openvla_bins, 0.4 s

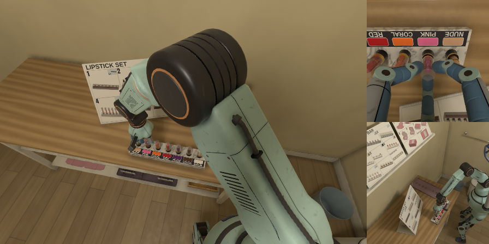R -162 78 739, 1 52 85, -74 -57 35, 15, tips 0 -16 146, 14 8 146, -13 7 147. Base. Head -3 56. Camera 746, 0 -56 -83

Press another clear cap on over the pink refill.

128 132 134 128 128 128 1 128 128 128 128 128 128 128 128 128 128 128 128 128 128
